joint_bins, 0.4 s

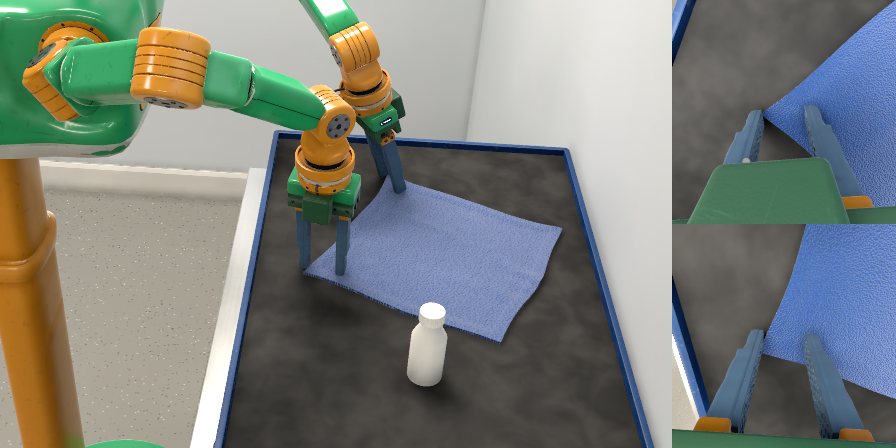R joints -53 140 35 100 -59 55 -42, 381 -195 17, 2 10 -99, 98 -21 -1, 36. L joints 102 -6 -116 60 -84 73 -86, 469 16 17, 28 15 -95, 48 -88 0, 37. Torso joints 850. Camera 407 -1184 787, -1 81 -58, 100 4 5

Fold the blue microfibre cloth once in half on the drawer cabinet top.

125 129 128 126 128 127 127 115 125 126 128 122 128 128 125 116 128
